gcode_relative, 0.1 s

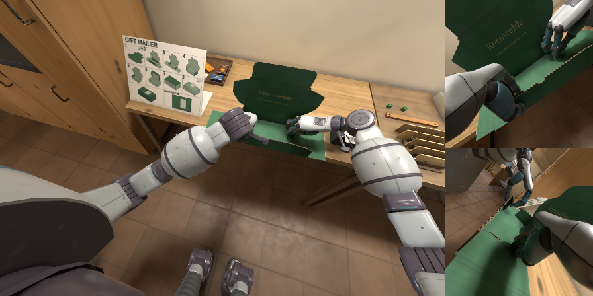R 717 -149 803, 24 37 -90, -6 93 36, 0, tips 18 50 150, 35 66 155, 5 68 154. L 605 50 834, 5 0 -100, -100 6 -5, 17, tips 22 -41 150, 29 -77 152, 6 -80 153. Base. Head 18 59. Camera 172 21 1436, 49 16 -86, 31 -95 0

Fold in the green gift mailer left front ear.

T1 G91 G1 X0.0 Y0.0 Z0.0 A0.0 B0.0 C0.0 S0.4
T2 G91 G1 X0.0 Y0.0 Z0.0 A0.0 B0.0 C0.0 S2.8
T2 M100 (thumb) -0.2 -1.0 -0.3
